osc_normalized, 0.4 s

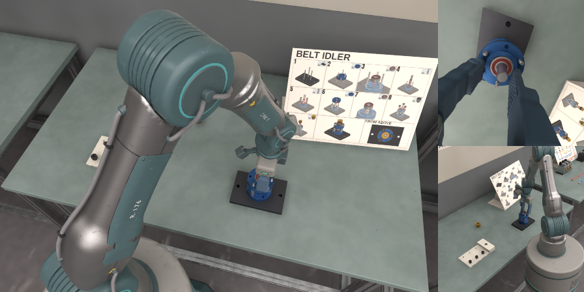R 453 -248 113, 12 0 -99, 99 0 12, 42. Base. Camera -24 -268 938, 53 17 -83, 27 -96 -3

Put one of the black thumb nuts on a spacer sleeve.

[0.003, 0.004, 0.046, 0.000, 0.000, 0.000, 0.07, 0.000, 0.000, 0.000]
